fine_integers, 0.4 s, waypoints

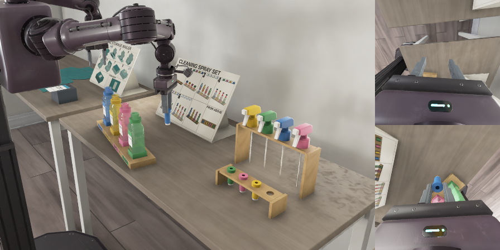R 437 -298 197, 0 0 -100, -83 -56 0, 27. L 476 348 237, 0 0 -100, 98 -19 0, 58. Base. Camera -293 -1338 679, 57 72 -40, 78 -62 0
43741,-29811,19683,27723,-14693,40,2723,47644,34833,23675,-24175,-20045,76,5799,0,0,0

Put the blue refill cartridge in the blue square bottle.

42146,-16225,24875,27748,-14697,-29,1749,47629,34864,23644,-24166,-20071,72,5799,-3,6,2
